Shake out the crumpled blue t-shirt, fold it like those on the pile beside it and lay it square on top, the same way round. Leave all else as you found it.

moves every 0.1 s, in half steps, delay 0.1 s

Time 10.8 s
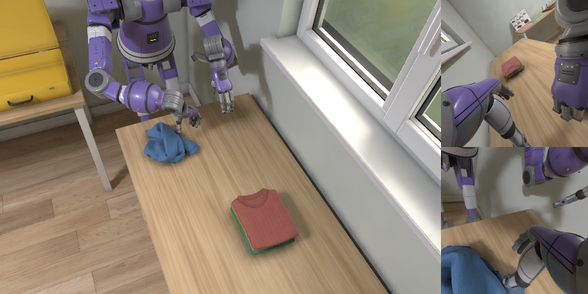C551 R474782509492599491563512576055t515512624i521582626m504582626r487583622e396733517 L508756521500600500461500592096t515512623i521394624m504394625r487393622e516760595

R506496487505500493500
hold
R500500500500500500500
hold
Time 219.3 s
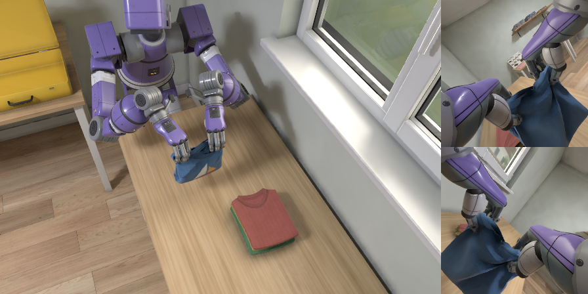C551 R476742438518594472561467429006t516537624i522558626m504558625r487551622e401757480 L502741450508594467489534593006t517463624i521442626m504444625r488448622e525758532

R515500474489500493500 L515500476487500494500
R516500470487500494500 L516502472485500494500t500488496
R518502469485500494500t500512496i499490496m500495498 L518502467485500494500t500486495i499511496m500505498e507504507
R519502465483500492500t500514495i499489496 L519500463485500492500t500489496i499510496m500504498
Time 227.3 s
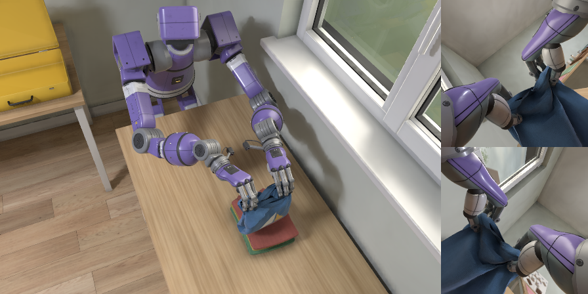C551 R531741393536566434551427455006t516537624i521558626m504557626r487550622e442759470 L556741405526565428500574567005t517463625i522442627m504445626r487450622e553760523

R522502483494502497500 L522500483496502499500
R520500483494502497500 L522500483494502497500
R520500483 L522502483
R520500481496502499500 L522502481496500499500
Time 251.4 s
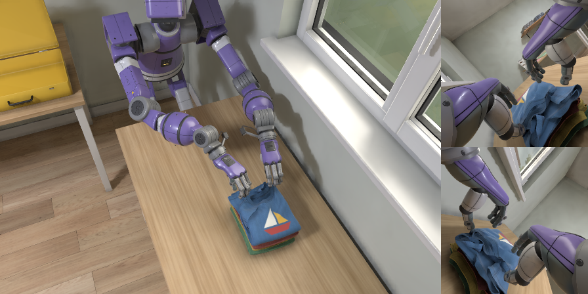C551 R525769424523588460564455438043t515518625i521576625m504576625r487576622e437748499 L552769435516586452491550586045t515482624i521423626m504422625r488425622e537758551

R456488490496494501500 L473498496488490500500
R454492488496496501500 L469498494488490500500
R456494490496496501500 L471496494488488500500
R460494491496496501500 L473500494488488502500
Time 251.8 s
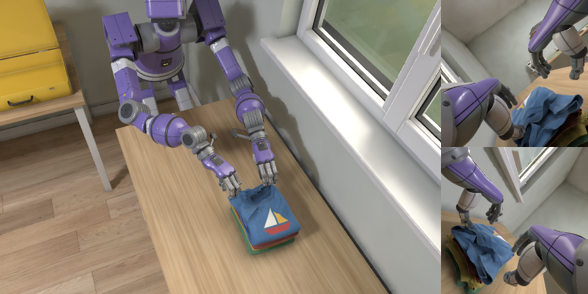C551 R515767422524587457567453442044t515517625i521576625m504577625r487577622e427751496 L547768434520581446485557580045t515483624i521424625m504423625r488423622e532764551

R469496492496496501500 L477502493488490500500
R475500495496496503500 L481502495490492499500e478514499
R481500497 L483506494492494499500
R485502496498498500500 L485510494494494499500
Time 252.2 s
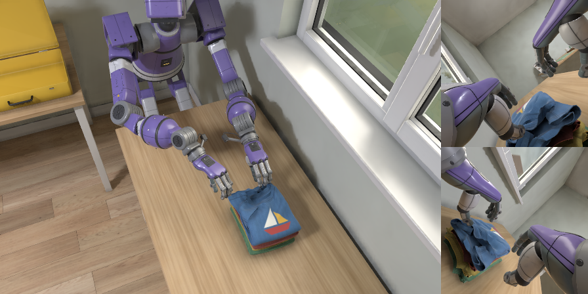C551 R509766421525586456569452446044t515517625i521576625m504577625r487577622e420752495 L542768433524577441479564574045t515483624i521424625m504423625r488423622e526768551

R488504498498498500500 L487516494494494501500
R490506497498498500500 L491518495494494501500
R494506499496498501500 L491518495494494499500
R498504500498498500500
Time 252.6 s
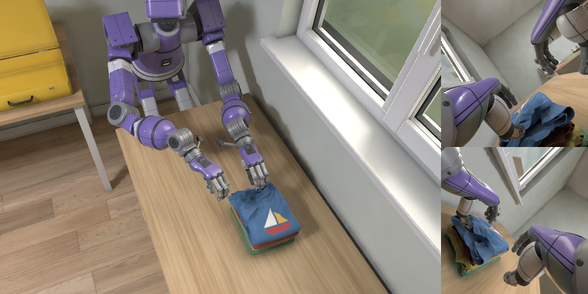C551 R506767420525585454570451447044t515517625i521576625m504577625r487577622e417753495 L540771431526574438475567570045t515483624i521424625m504423625r488423622e520771551

L498504498
hold
hold
L497504496
L497508492
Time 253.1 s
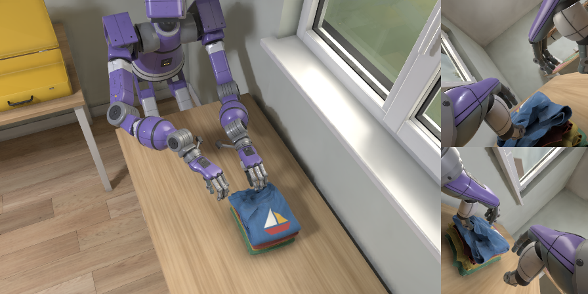C551 R506767420526585454570451448044t515517625i521576625m504577625r487577622e416753495 L539772431527573438475568569045t515483624i521424625m504423625r488423622e519772551

L496510488502500502500
L496510486
L498512484502500502500
L502512482502500502500
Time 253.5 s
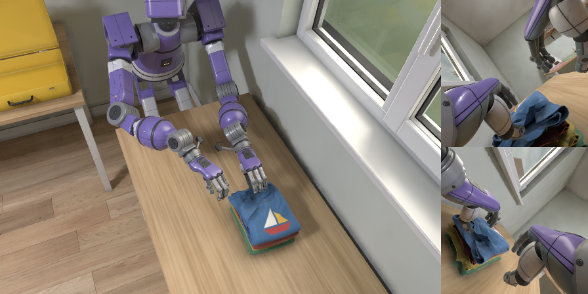C551 R506767420526585454570451448044t515517625i521576625m504577625r487577622e416753495 L538774429527574438475567570045t515483624i521424625m504423625r488423622e517770549

L505514479
L507514481e504478485
L509512481e508474485
L511508480e506472483
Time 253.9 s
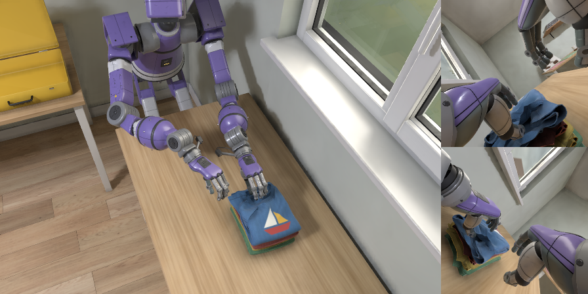C551 R506767420526585454570451448044t515517625i521576625m504577625r487577622e416753495 L539777424526575439474566571045t515483624i521424625m504423625r488423622e517766545

L507504481e503472479
L509500481e499468480
L509498481e497466480
L508498483e497466480
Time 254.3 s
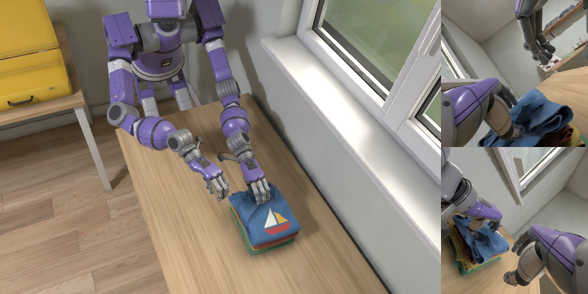C551 R506767420526585454570451448044t515517625i521576625m504577625r487577622e416753495 L541778420526575439474566571045t515483624i521424625m504423625r488423622e517759541

L506500487e498468482
L507498489e496470486
hold
hold
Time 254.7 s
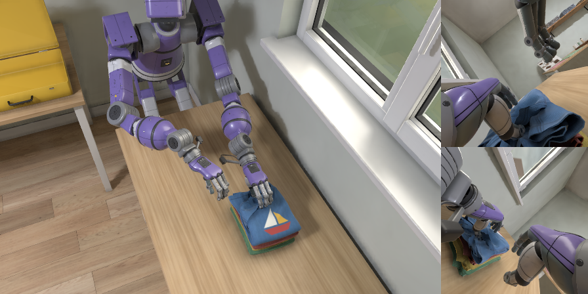C551 R506767420526585454570451448044t515517625i521576625m504577625r487577622e416753495 L543778417526575439474566570045t515483624i521424625m504423625r488423622e516752537

hold
hold
Lt500495500i500505500m500505500r500505500
L498500502
L499500504i500505500m500505500r500505500
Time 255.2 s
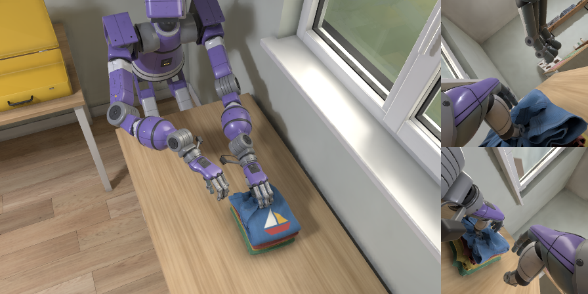C551 R506767420526585454570451448044t515517625i521576625m504577625r487577622e416753495 L543778417526575439474566570040t515481624i521426625m504426625r488426622e516752537

L499500504t500497500i500505500m500505500r500505500e513506506
L498498502t500497500i500505500m500505500r500505500e515502504
L498498502i500505500m500505500r500505500e511502505
L499498504t500497500i500505500m500505500r500505500
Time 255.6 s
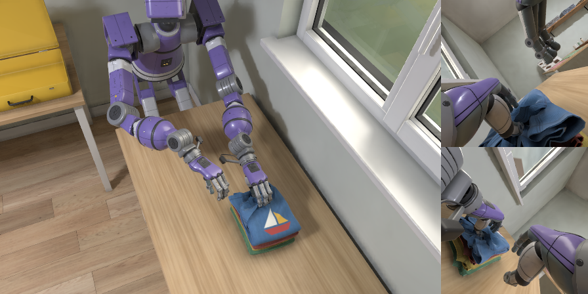C551 R506767420526585454570451448044t515517625i521576625m504577625r487577622e416753495 L543777418526575439474566570030t515477624i521433625m504432625r488432622e518753538

Lt500497500i500505500m500505500r500505500
L500500502t500497500i500505500m500505500r500505500
Lt500496500i500505500m500505500r500505500
Lt500496500i500505500m500505500r500505500
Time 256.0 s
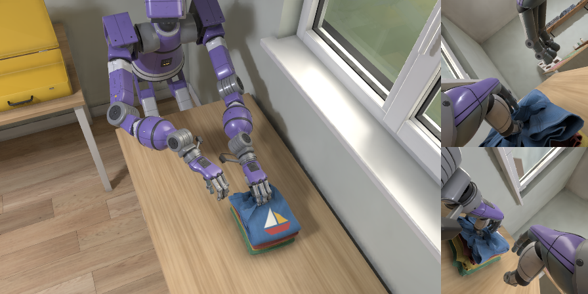C551 R506767420526585454570451448044t515517625i521576625m504577625r487577622e416753495 L542777418526575439474566571020t515474624i521439625m504438625r488438622e520754539

Lt500496500i500505500m500505500r500505500
Lt500496500i500505500m500505500r500505500
Lt500496500i500505500m500505500r500505500
Lt500496500i500506500m500505500r500505500
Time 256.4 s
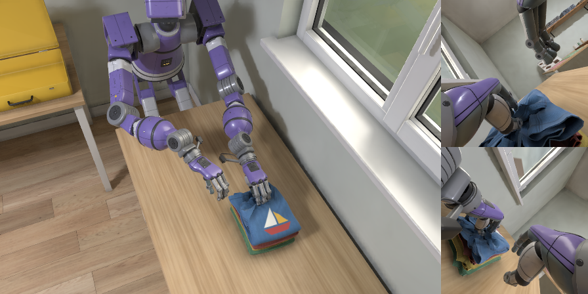C551 R506767420526585454570451448044t515517625i521576625m504577625r487577622e416753495 L542777418526575439474566571010t515469624i521445626m504445625r488445622e520754539

Lt499496500i500506499m500505500r500505500
Lt499496500i500506498m500505499r500505500
Lt500495500m500505500r500504500
Lt500495500r500503500
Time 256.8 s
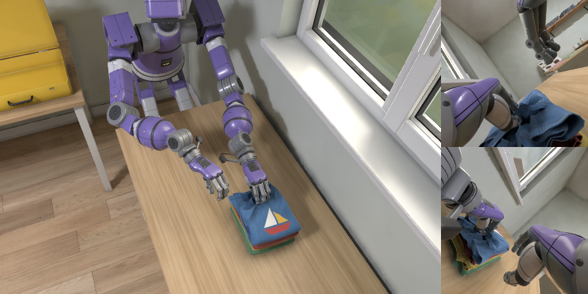C551 R506767420526585454570451448044t515517625i521576625m504577625r487577622e416753495 L542777418526575439474566571000t515465624i521451625m504451625r488451622e520754539

Lt500494500
L498496500t500493499
L498492502t501492499
L499488504t501492498i499502500m500503499
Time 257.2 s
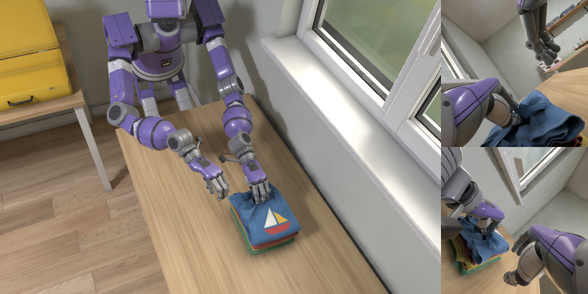C551 R506767420526585454570451448044t515517625i521576625m504577625r487577622e416753495 L542777418526575439474566570000t514463625i522450625m504452626r488453622e520754539

L497484506t502485495i499506498m501505497
L493484507t503478492i498511496m501507496
L493488509t503478491i498512495
L493490511
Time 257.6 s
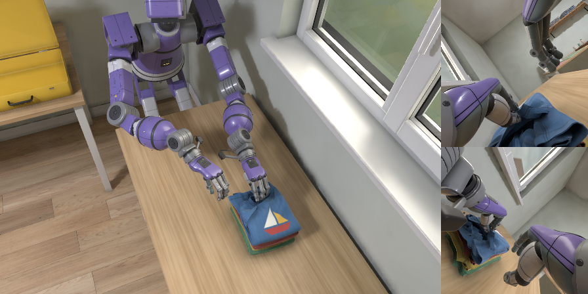C551 R506767420526585454570451448044t515517625i521576625m504577625r487577622e416753495 L541773420526575439474566570000t514461625i521449626m504453626r488453622e522756541

L492490513
L489492512i500513495
L491496511
L495498507
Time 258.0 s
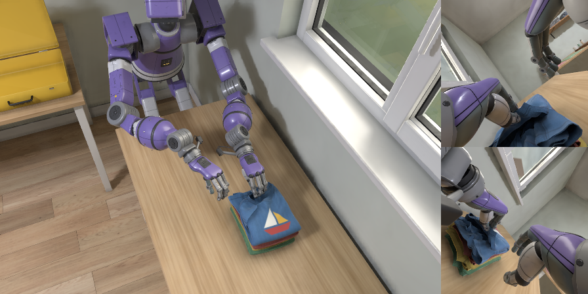C551 R506767420526585454570451448044t515517625i521576625m504577625r487577622e416753495 L539771422526575439474566570000t514461625i520449626m504453625r488453622e523759543

L499500504
Le508496501
hold
hold
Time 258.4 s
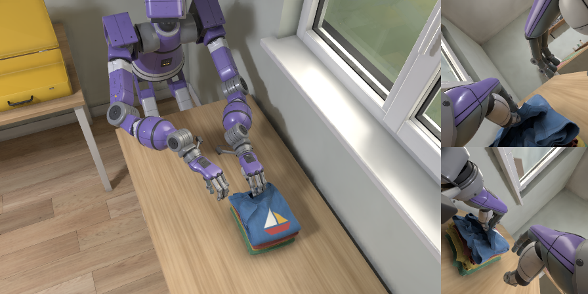C551 R506767420526585454570451448044t515517625i521576625m504577625r487577622e416753495 L539771423526575439474566570000t514461625i520449626m504453625r488453622e525760544

L496498503
L493498507
L489500512
L490500514
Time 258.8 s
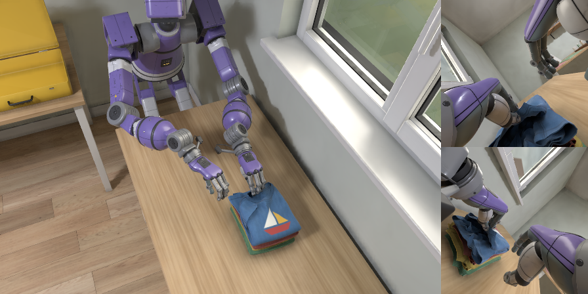C551 R506767420526585454570451448044t515517625i521576625m504577625r487577622e416753495 L538771424526575439474566571000t514461625i520449626m504453625r488453622e525760545

L488498514
L486500516
L486504516
L488506514
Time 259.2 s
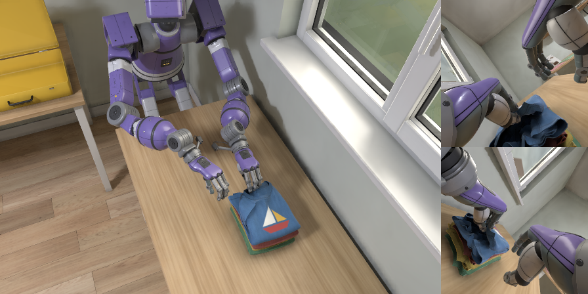C551 R506767420526585454570451448044t515517625i521576625m504577625r487577622e416753495 L535771427526575439474566570000t514461625i520449626m504453625r488453622e526764547

L490508514
L491510511
L493510509
L495508507
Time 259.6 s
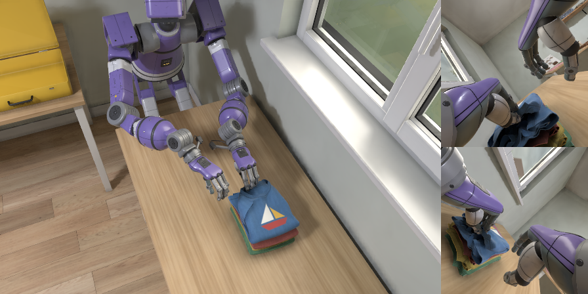C551 R506767420526585454570451448044t515517625i521576625m504577625r487577622e416753495 L533773430526575439474566571000t514461625i520449626m504453625r488453622e526767550

L497506505
hold
hold
hold
L500506502
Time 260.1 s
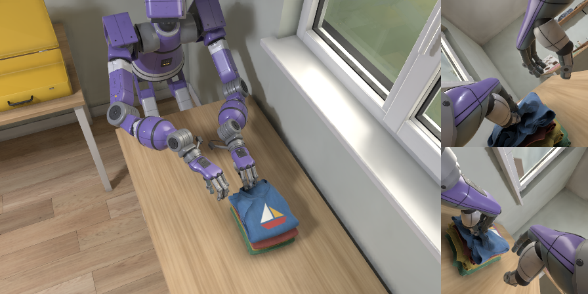C551 R506767420526585454570451448044t515517625i521576625m504577625r487577622e416753495 L532774431526575439474566570000t514461625i520449626m504453625r488453622e526768551

L503510504
L503514504
L502512502
L500508502
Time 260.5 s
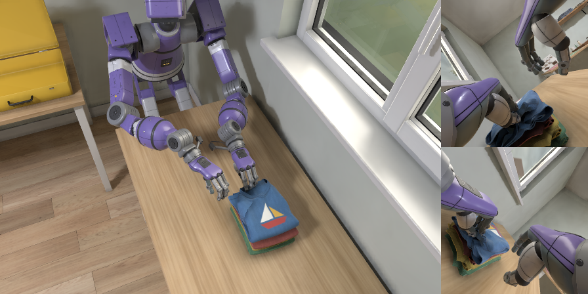C551 R506767420526585454570451448044t515517625i521576625m504577625r487577622e416753495 L533776432526575439474566571000t514461625i520449626m504453625r488453622e526769552

hold
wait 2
Lt503482493i500509496m501503498r500497500
Lt502498498i501495500m500489500r499489501
Lt501516500i500479501m500477501r499479501
